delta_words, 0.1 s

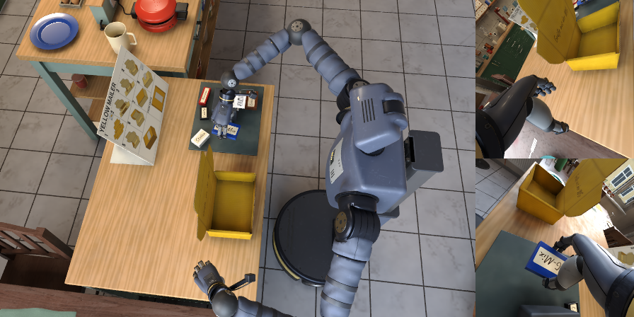R -81 1362 783, 0 100 0, -35 0 -94, 64, tips 15 7 124, 23 85 125, 6 85 125, -10 42 56, -22 42 51. L -111 1303 172, 0 100 0, 58 0 -82, 80, tips 15 1 125, 21 -94 125, 4 -94 126, -13 -95 122, -27 -96 107. Base. Camera 2304, -2 90 43, 100 3 0

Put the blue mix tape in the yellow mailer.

R right 12 up 37 near 17 cw 3 close 15t502524498i499487499m500487498r500501500l501499501 L right 0t500500500i500500500m500500500r500500500l500500500 B500500500
